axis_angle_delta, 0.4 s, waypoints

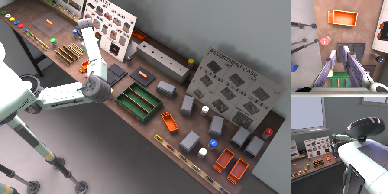R 615 19 141, 0 -1 -100, 100 1 0, 19. Base. Camera 127 -807 1143, 41 37 -83, 67 -74 0

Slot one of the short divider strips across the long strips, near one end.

position: 0.1 15.7 0.0; rotation: 0.99 -0.14 0.03 0.5
base: 0.0 0.0 0.0
